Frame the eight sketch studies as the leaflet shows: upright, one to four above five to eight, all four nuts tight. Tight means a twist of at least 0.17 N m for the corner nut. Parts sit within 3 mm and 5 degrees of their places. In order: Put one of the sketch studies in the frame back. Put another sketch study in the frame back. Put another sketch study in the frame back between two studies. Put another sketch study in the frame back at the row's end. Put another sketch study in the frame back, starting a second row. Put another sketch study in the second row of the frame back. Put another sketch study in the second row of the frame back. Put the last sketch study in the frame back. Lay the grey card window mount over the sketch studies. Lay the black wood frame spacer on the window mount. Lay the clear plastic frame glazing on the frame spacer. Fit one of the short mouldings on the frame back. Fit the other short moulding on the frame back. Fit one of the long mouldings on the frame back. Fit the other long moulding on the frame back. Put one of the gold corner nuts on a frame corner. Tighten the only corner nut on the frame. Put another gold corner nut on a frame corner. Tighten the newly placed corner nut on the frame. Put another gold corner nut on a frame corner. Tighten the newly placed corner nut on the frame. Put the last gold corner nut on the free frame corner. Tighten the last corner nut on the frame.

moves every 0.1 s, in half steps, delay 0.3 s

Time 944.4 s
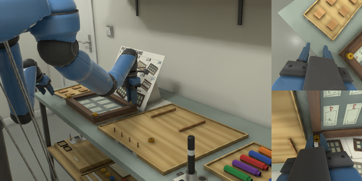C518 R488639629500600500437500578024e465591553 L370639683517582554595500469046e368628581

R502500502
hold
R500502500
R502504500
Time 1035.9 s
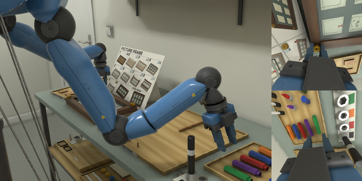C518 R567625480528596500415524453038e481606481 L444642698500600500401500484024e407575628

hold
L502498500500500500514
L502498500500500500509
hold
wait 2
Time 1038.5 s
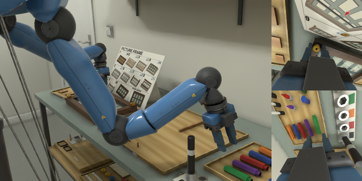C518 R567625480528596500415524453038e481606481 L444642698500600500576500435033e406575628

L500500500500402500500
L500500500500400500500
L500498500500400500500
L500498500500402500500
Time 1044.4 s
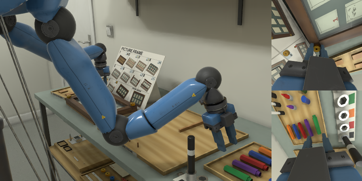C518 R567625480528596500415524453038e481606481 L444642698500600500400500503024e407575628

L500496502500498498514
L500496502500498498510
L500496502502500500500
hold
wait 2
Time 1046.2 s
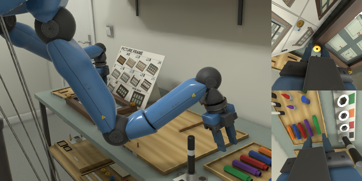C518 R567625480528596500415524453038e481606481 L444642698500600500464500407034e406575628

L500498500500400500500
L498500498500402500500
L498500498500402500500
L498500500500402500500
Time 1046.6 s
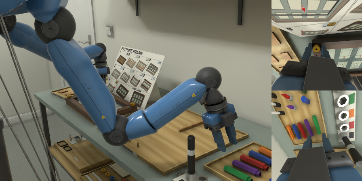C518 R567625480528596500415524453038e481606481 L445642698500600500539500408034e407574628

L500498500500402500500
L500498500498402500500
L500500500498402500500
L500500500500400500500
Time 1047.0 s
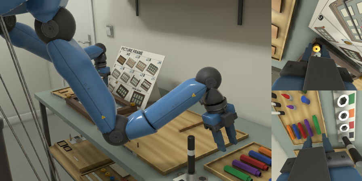C518 R567625480528596500415524453038e481606481 L444642698500600500591500459034e406575628

L500500498500400500500
L500500498500402500500
L500500500500402500500
L500500500500402500500
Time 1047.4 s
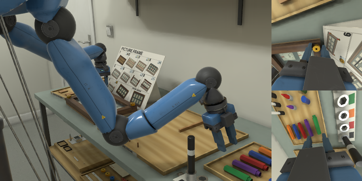C518 R567625480528596500415524453038e481606481 L445642698500600500594500534034e407575628

L500498500500402500500
L498498500500402500500
L498498500500402500500
L500498500500402500500
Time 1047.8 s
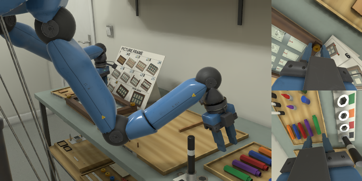C518 R567625480528596500415524453038e481606481 L445642698500600500545500590034e407575628

L500500500500416500500
L500500500500440500500
L500498500500466500500
L500498500500488500500
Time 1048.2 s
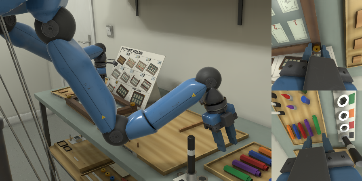C518 R567625480528596500415524453038e481606481 L445642698500600500472500596034e406575628

L500498500500498500500
hold
L500500498500500500467
hold
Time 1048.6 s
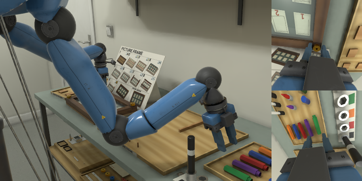C518 R567625480528596500415524453038e481606481 L445642698500600500452500588034e406575628

hold
hold
hold
hold
hold
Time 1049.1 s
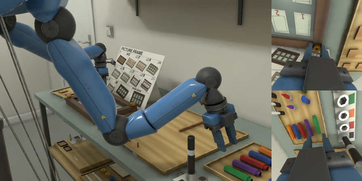C518 R567625480528596500415524453038e481606481 L445642698500600500452500588024e406575628

hold
L500498500500522500500
L500498500500546500500
L500500500500568500500
L500500500500586500500
L500500500500594500500
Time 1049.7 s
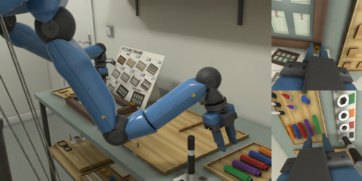C518 R567625480528596500415524453038e481606481 L445642698500600500458500591024e406575628

L500500500500598500500
L500500500500598500500
L500500500500596500500
L500498500500596500500
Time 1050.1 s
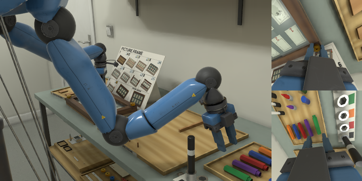C518 R567625479528596500415524453038e481606481 L445642698500600500518500598024e407575628

L500498500500598500500
L500498500500598500500
L500500500500596500500
L500500500500596498500
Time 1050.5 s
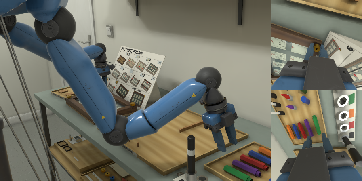C518 R567625480528596500415524453038e481606481 L445642698500600500580500560024e407575628

L500500500500596498500
L500500500500596500500
L500500500500598500500
L500500500500598498500
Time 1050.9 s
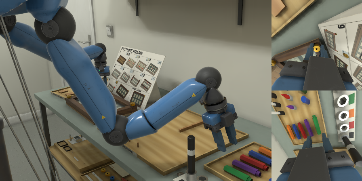C518 R567625479528596500415524453038e481606481 L444642698500600500599500489024e407575628

L500500500500596498500
L500500500500596500500
L500500500500598500500
L500498500502598500500
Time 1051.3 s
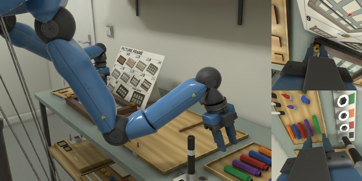C518 R567625480528596500415524453038e481606481 L444642698500600499565500424024e407575628

L500498500500596500500
L500498500500596500500
L500498500500598498500
L500498500500598498500
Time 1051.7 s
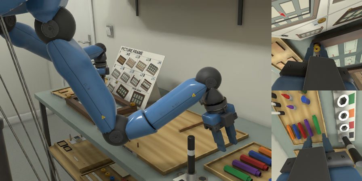C518 R567625480528596500415524453038e481606481 L444642698500600500496500400024e406575628

L500498500502592500500
L500498500502570500500
L500498500500546500500
L500498500500534500500
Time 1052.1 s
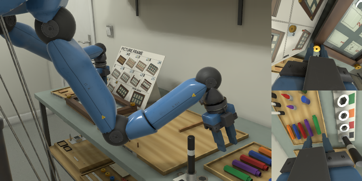C518 R567625480528596500415524453038e481606481 L444642698500600499429500429024e406574628

L500498500500532498500
L500498498500534498500
L500498498500532500500
L500498498500526500500
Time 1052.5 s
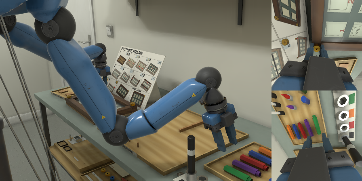C518 R567625480528596500415524453038e481606481 L444642698500600500407500463024e407575628

L500498498500496500500
hold
hold
hold
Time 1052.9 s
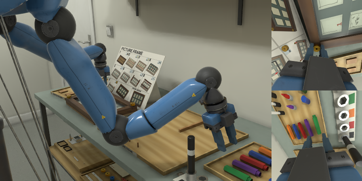C518 R567625480528596500415524453038e481606481 L444642698500600500401500485024e406575628

hold
L500498498500500500515
L500498498500500500509
hold
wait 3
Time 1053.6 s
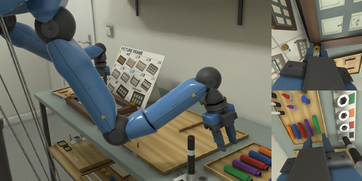C518 R567625480528596500415524453038e481606481 L444642698500600500402500480024e406575628

L498500500500498500500
L498500502500486500500
L500500500500470500500
L500500500500446500500
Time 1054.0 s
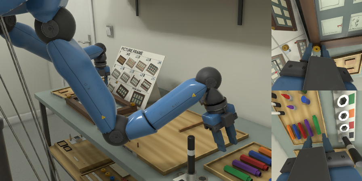C518 R567625479528596500415524453038e481606481 L445642698500600500402500480033e406575628

L500500498500426500500
L498498500500418500500
L498498500500418500500
L500498500500418500500
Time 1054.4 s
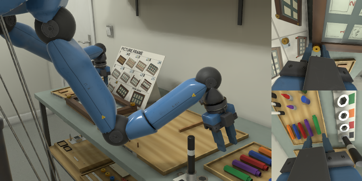C518 R567625480528596500415524453038e481606481 L444642698500600500413500450033e406575628

L500500498498416500500
L500500500498416500500
L500498500500418500500
L500498500500436500500
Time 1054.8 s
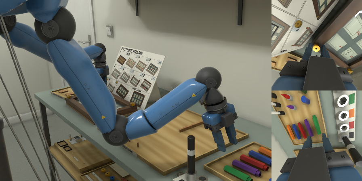C518 R567625480528596500415524453038e481606481 L444642698500600500460500408033e406576628

L500500498500456500500
L500498500500476500500
hold
hold
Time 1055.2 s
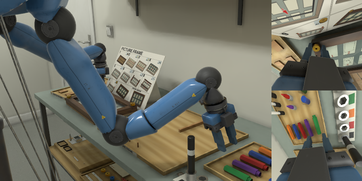C518 R567625480528596500415524453038e481606481 L444642698501600500514500401033e406575628

L500500500500500500468
hold
hold
hold
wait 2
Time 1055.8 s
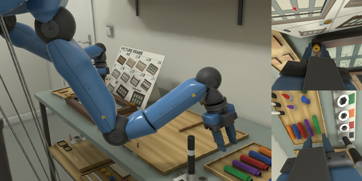C518 R567625480528596500415524453038e481606481 L444642698500600500521500402033e406575628

hold
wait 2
L500500498500508500500
L500500498500514500500
L498500500500516500500
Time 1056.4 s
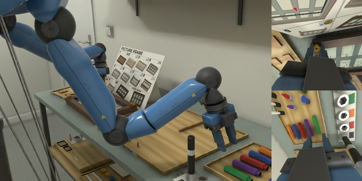C518 R567625480528596500415524453038e481606481 L444642698500600500521500402024e406575628

L498500500500516500500
L498500500500512500500
L500500500500508500500
L500500500500508500500
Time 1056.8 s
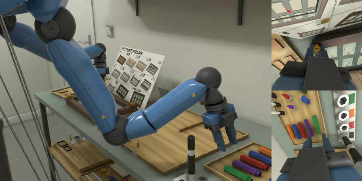C518 R567625480528596500415524453038e481606481 L444642698500600500512500401024e406575628

L500500500500508500500
L500500500500506500500
L500500500500506500500
L500500500500506500500
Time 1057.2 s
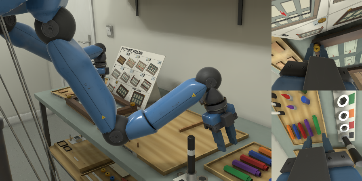C518 R567625479528596500415524453038e481606481 L444642698500600500506500400024e406575628

L500500500500506500500
L500500500500506500500
L500500500500506500500
L500500500500506500500
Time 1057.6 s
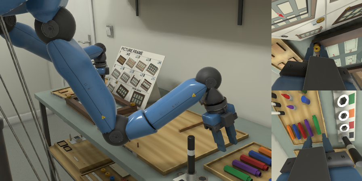C518 R567625480528596500415524453038e481606481 L444642698500600500502500400024e406575628

L500500500500508500500
L500500500500512500500
L500498500500514500500
L500498500500516500500
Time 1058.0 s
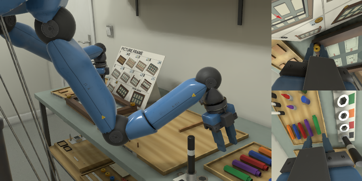C518 R567625480528596500415524453038e481606481 L444642698500600500498500400024e406575628

L500498500500518500500
L500498500500518500500
L500498500500516500500
L500500500500516500500
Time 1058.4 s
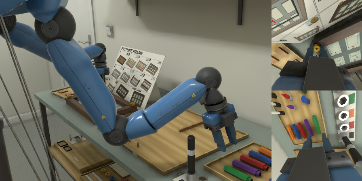C518 R567625480528596500415524453038e481606481 L444642698500600500488500401024e406575628

L500500500500516500500
L500500500500516500500
L500500500500518500500
L500500498500518500500
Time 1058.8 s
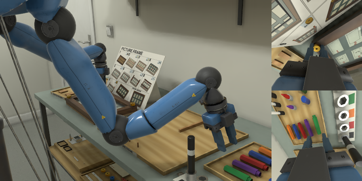C518 R567625480528596500415524453038e481606481 L444642698500600500476500403024e406575628

L500500498500516500500
L500500498500516500500
L500500498500518500500
L500500498500518500500
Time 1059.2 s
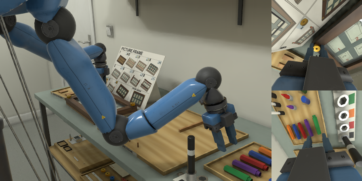C518 R567625480528596500415524453038e481606481 L444642698500600500464500407024e406575628

L500500498500516500500
L498500498500516500500
L498500498500518500500
L500498500500500500500
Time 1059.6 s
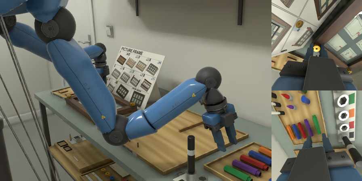C518 R567625480528596500415524453038e481606481 L444642698500600500453500412024e406575628

hold
hold
hold
hold
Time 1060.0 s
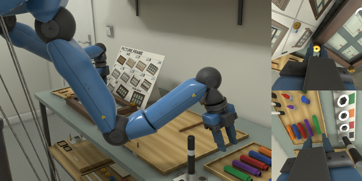C518 R567625480528596500415524453038e481606481 L444642698500600500449500414024e406575628

L500498498500502500500
L498498498500504500500
L500498498500508500500
L500498500500498500500
L500498500500496500500
hold
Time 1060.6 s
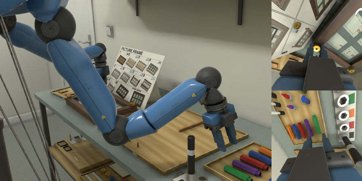C518 R567625480528596500415524453038e481606481 L444642698500600500449500414024e406575628

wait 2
L500498498500502500500
L500500498500506500500
L500500498500510500500
L498500498500510500500
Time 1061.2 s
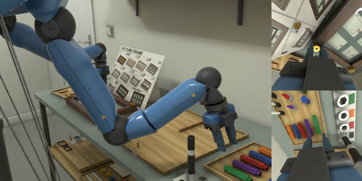C518 R567625480528596500415524453038e481606481 L444642698500600500449500414024e406575628

hold
L500500498500504500500
L500498498500506500500
hold
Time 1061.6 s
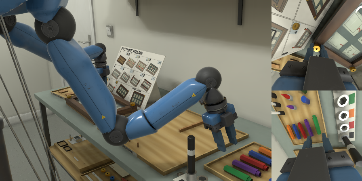C518 R567625480528596500415524453038e481606481 L444642698500600500445500417024e406575628

L500498498500504500500
L500498498500504500500
hold
hold
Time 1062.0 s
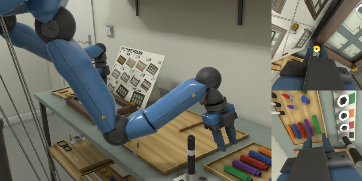C518 R567625480528596500415524453038e481606481 L444642698500600500443500418024e406575628

hold
hold
hold
hold
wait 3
